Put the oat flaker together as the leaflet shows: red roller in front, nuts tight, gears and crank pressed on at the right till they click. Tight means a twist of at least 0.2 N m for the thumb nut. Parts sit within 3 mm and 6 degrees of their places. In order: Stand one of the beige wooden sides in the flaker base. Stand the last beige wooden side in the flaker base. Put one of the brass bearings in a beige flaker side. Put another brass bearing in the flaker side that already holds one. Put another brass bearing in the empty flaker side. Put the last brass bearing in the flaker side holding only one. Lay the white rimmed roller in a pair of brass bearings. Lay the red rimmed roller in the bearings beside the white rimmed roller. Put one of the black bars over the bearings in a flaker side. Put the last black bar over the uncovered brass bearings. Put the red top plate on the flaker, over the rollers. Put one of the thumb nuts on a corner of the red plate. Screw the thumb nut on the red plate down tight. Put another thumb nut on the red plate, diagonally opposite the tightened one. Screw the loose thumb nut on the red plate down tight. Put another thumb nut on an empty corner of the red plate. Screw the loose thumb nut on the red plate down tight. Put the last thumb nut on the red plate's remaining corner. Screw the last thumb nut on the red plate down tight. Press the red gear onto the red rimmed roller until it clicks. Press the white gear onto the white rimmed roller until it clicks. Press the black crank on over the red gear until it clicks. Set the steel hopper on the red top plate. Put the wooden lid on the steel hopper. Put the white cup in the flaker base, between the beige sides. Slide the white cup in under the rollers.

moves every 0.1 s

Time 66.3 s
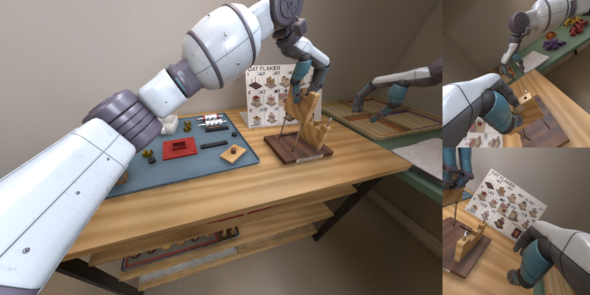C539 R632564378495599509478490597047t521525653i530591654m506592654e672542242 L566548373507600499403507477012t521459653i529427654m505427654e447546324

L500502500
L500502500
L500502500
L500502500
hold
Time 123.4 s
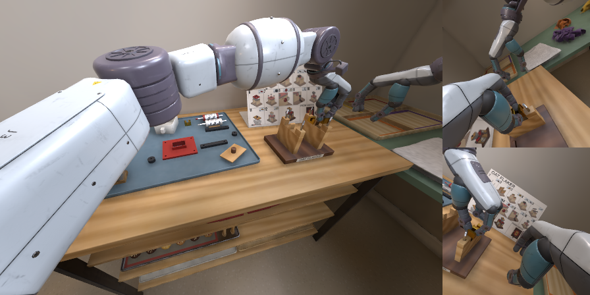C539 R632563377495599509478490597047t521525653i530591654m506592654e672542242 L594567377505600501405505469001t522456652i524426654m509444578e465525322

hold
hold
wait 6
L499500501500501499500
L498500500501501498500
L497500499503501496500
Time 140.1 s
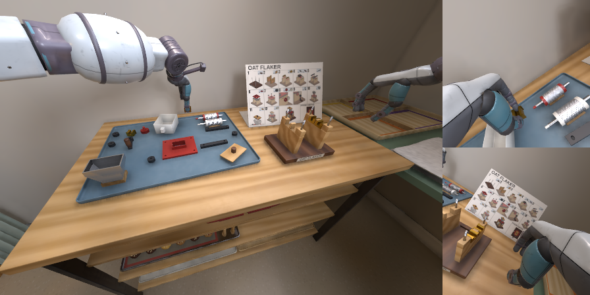C539 R632562377495599509478490597047t521525653i530591654m506592654e672542242 L459576421500600500520500402004t522460653i524428655m509444580e392510304

L536479483500516500500i502509497
L544482481500516500500t501491498i502510497e507491501
L550485481499516499500
L552485481499516499500
L551488480499516500500e514495505
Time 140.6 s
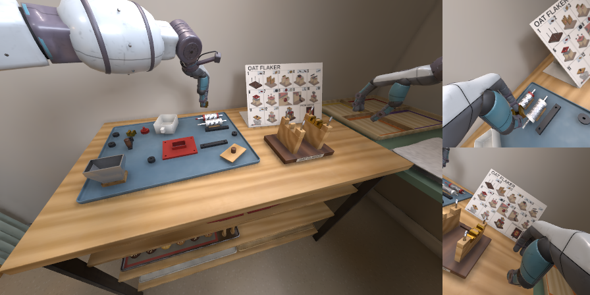C539 R632563377495599509479490597047t521525653i530591654m506592654e672542242 L482567411500600500490500400003t522459653i525428655m509444579e396507305

L549488479500516500500
L545487478500516499500e512496505
L541488480500516499500
L536489484500516499500
L534493484500516499500e509503505
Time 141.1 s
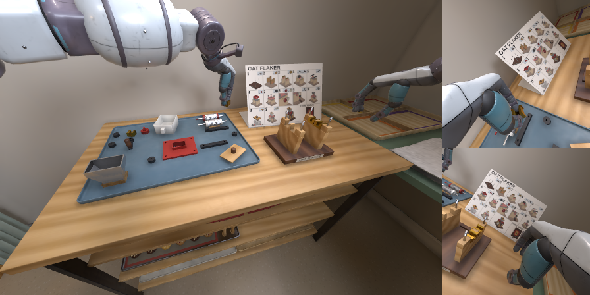C539 R632563378495599509479490597047t521525653i530591654m506592654e672542243 L506561401500600501462501408003t522459653i525428655m509444579e403506308

L534494483500516498500
L533493480501516498500
L532493479501516498500e508504505
L532492480501516499500
L532493481500516499500
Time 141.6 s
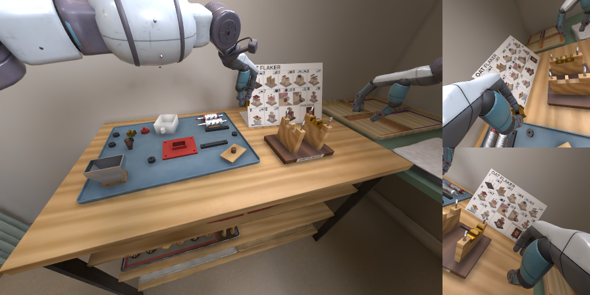C539 R632563377495599509478490597047t521525653i530591654m506592654e672542242 L523557391502600502436503423003t522459653i525428655m509444579e407507310

L532494482500516499500
L532496482500516499500e514507507
L534496483500516499500
L537496485501516498500
L541500487501515498500e526511511
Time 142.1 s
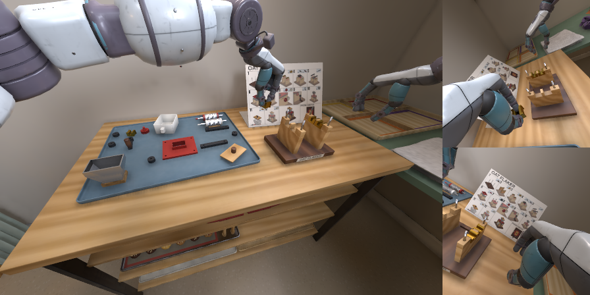C539 R632562377495599509478490597047t521525653i530591654m506592654e672542242 L539554383503600502418504442003t522459653i525428655m509444579e416511315

L543504488500515499500
L545509490500515499500
L544515493500514498500e535519512
L533519496500509498500
L519520498501505499500
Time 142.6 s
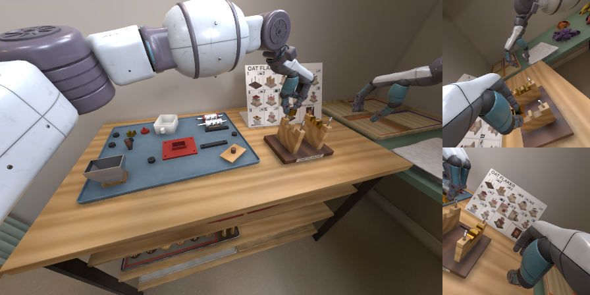C539 R632563377495599509479490597047t521525653i530591654m506592654e672542242 L563560377506600501406507467003t522459653i525428655m509444579e433520321

L507519500
L502516501
L500509501
hold
hold
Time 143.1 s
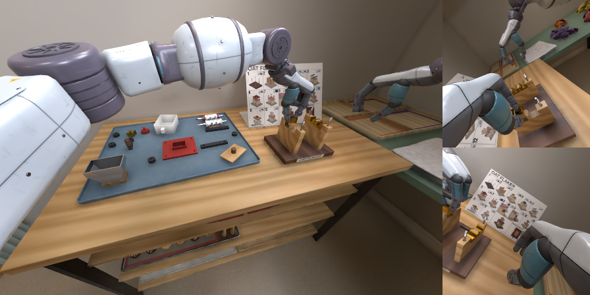C539 R632563377495599509478490597047t521525653i530591654m506592654e672542242 L565567378507600502405507468003t522459653i525428655m509444579e435524322

hold
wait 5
L499500500
L498500500500499499500
L498500500
L498500501500499498500
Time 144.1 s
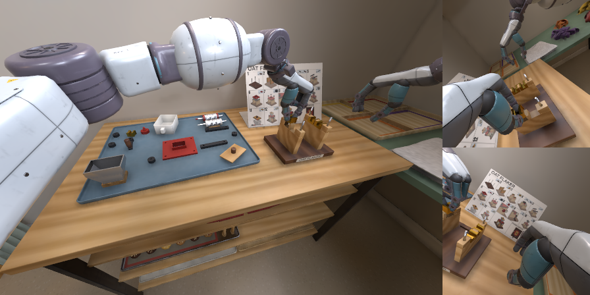C539 R632563377495599509478490597047t521525653i530591654m506592654e672542242 L565567378508600502406508467003t522459653i525428655m509444579e434524322

hold
L499500500
hold
hold
hold
L500501500
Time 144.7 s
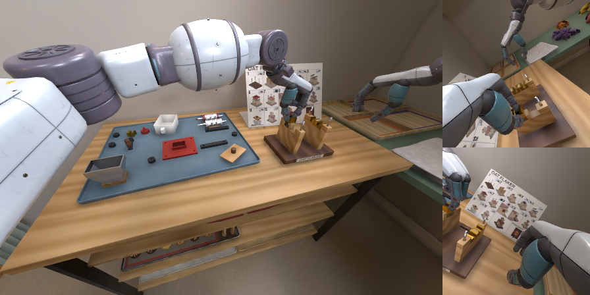C539 R632563377495599509479490597047t521525653i530591654m506592654e672542242 L565567378509600502406509467003t522459653i525428655m509444579e433525322

hold
L499502500
L499503501
L499503501
L500503500
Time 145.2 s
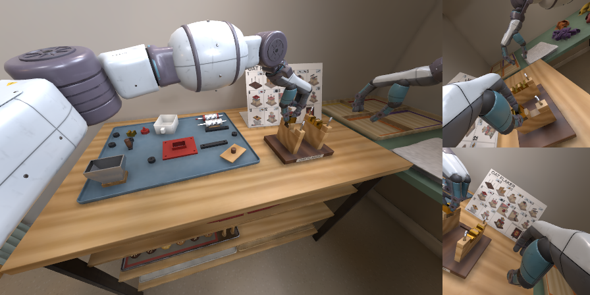C539 R632563378495599509478490597047t521525653i530591654m506592654e672542242 L564568378509600502406510467002t522458652i525428655m509444579e433526322

L499504500
L500500500
L500499500
hold
hold
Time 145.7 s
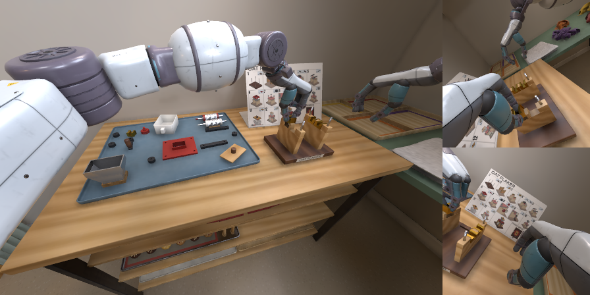C539 R632563377495599509478490597047t521525653i530591654m506592654e672542242 L564568378509600502406509467002t522458652i525428655m509444579e433526322

hold
hold
hold
L499499501
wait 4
L500500499501501500500
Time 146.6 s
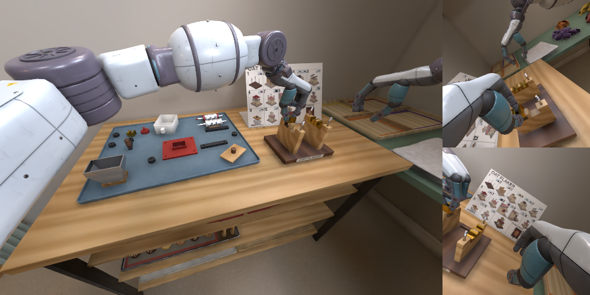C539 R632563377495599509478490597047t521525653i530591654m506592654e672542242 L564568379509600502406509467002t522458652i525428655m509444579e432526322

L500500499502501499500
L499500498504501498500
L499499498506501497500
L499499498505501497500
L500500498503501498500
